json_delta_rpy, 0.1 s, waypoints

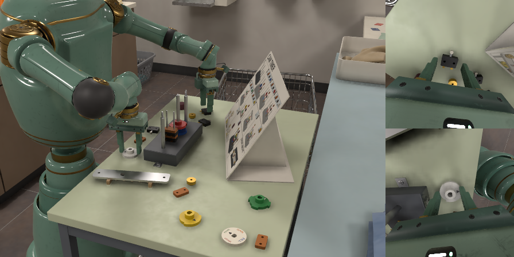R 297 -99 20, 0 0 -100, -99 -11 0, 46. L 443 286 31, 0 0 -100, 60 -80 0, 57. Base. Camera 814 -1149 662, -26 86 -44, 96 29 0

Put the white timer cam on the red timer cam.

{"right": {"position": {"x": 0.0, "y": -0.8, "z": -0.4}, "grip": 0.11}, "left": {"position": {"x": -0.1, "y": -0.1, "z": 0.1}}}
